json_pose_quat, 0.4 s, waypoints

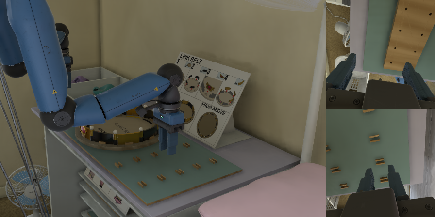R 437 -286 112, 0 0 -100, 0 -100 0, 30. L 411 481 125, 1 -1 -100, 0 -100 1, 94. Base. Camera -214 -1191 648, 54 77 -34, 82 -57 2
{"right": {"position": [0.437, -0.286, 0.112], "rotation": [0.001, -1.000, 0.001, 0.000], "gripper": 0.030}, "left": {"position": [0.411, 0.481, 0.125], "rotation": [0.004, 1.000, -0.001, 0.003], "gripper": 0.094}, "base": [0.000, 0.000, 0.000]}

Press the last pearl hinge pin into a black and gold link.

{"right": {"position": [0.437, -0.285, 0.112], "rotation": [0.000, -1.000, 0.002, 0.001]}, "left": {"position": [0.380, 0.527, 0.124], "rotation": [0.000, 1.000, 0.000, 0.000]}, "base": [0.000, 0.000, 0.001]}
